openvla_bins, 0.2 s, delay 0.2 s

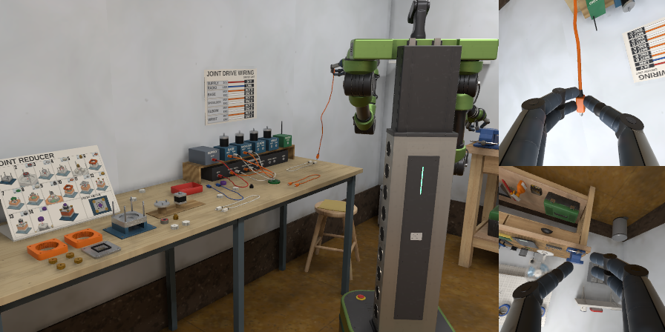R 1216 -209 2372, 44 42 79, -90 13 42, 24, tips 0 -21 145, 12 20 147, -12 20 146. L 473 -527 2478, -47 17 86, -88 -19 -44, 6, tips 0 11 143, 12 -13 146, -12 -13 146. Base. Camera 1443, 0 -97 -24

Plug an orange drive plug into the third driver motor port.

128 128 128 128 128 128 50 128 128 128 128 128 128 128 128 128 113 159 120 119 126 120 0 128 128 128 128 128 128 128 128 128 128 128 128
